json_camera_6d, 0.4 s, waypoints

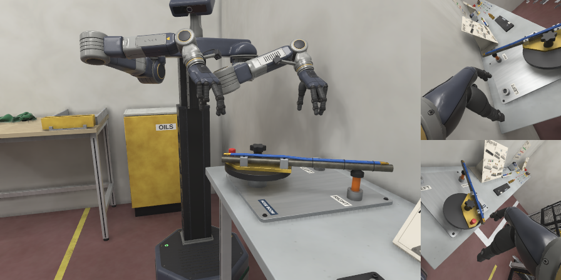R 1 -97 861, 3 97 24, 53 19 -82, 96, tips 15 -8 124, 24 103 125, 6 102 126, -10 40 66, -21 39 60. L 347 -109 979, 1 97 24, -28 -23 93, 96, tips 15 8 124, 24 -103 125, 7 -102 125, -10 -40 66, -21 -39 59. Base. Camera 345, -1 -97 -24
{"right": {"position": [0.001, -0.097, 0.861], "rotation": [0.846, -0.148, 0.513, 0.533, 0.188, -0.825], "gripper": 0.096, "thumb": [0.015, -0.008, 0.124], "index": [0.024, 0.103, 0.125], "middle": [0.006, 0.102, 0.126], "ring": [-0.010, 0.040, 0.066], "little": [-0.021, 0.039, 0.060]}, "left": {"position": [0.347, -0.109, 0.979], "rotation": [-0.960, 0.078, -0.270, -0.281, -0.230, 0.932], "gripper": 0.096, "thumb": [0.015, 0.008, 0.124], "index": [0.024, -0.103, 0.125], "middle": [0.007, -0.102, 0.125], "ring": [-0.010, -0.040, 0.066], "little": [-0.021, -0.039, 0.059]}, "base": [0.000, 0.000, 0.000]}

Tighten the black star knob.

{"right": {"position": [-0.046, -0.104, 0.879], "rotation": [0.869, -0.133, 0.476, 0.494, 0.206, -0.845], "gripper": 0.096, "thumb": [0.015, -0.011, 0.123], "index": [0.024, 0.105, 0.125], "middle": [0.006, 0.107, 0.126], "ring": [-0.010, 0.040, 0.066], "little": [-0.021, 0.039, 0.060]}, "left": {"position": [0.347, -0.109, 0.979], "rotation": [-0.960, 0.079, -0.270, -0.281, -0.229, 0.932], "gripper": 0.096, "thumb": [0.015, 0.012, 0.123], "index": [0.024, -0.105, 0.125], "middle": [0.007, -0.106, 0.125], "ring": [-0.010, -0.040, 0.066], "little": [-0.021, -0.039, 0.059]}, "base": [0.000, 0.000, 0.000]}
